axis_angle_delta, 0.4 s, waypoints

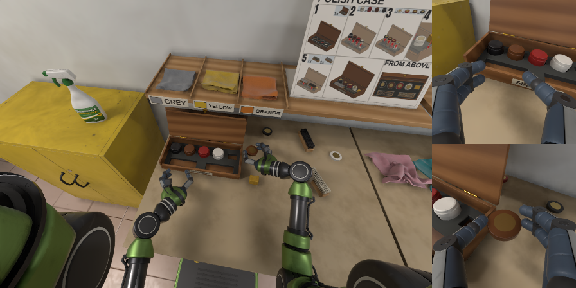R 563 -89 893, 82 43 -39, 52 -84 16, 49, tips 0 -33 146, 12 31 147, -12 33 147. L 402 214 890, 92 21 -33, 22 -98 1, 56, tips 0 37 145, 12 -36 147, -12 -36 147. Base. Camera 104 10 1531, 59 9 -80, 14 -99 0

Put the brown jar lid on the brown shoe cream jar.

right position: -2.3 15.6 0.3; rotation: 0.01 0.00 1.00 8.2; gripper: 4.6; thumb: 0.0 0.2 0.0; index: 0.0 0.0 0.0; middle: 0.0 -0.2 0.0
left position: 0.0 0.0 0.0; gripper: 5.6; thumb: 0.0 -0.1 0.0; index: 0.0 0.0 0.0; middle: 0.0 0.0 0.0
base: 0.0 0.0 0.0
